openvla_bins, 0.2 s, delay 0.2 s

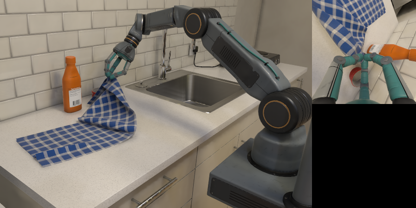R -187 -116 1240, -53 84 -9, -83 -49 27, 1, tips 0 -10 144, 7 4 143, -5 5 143. Camera 1412, 5 -93 -36

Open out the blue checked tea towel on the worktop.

158 135 142 127 128 128 0 128 128 128 128 128 128 128 128 128
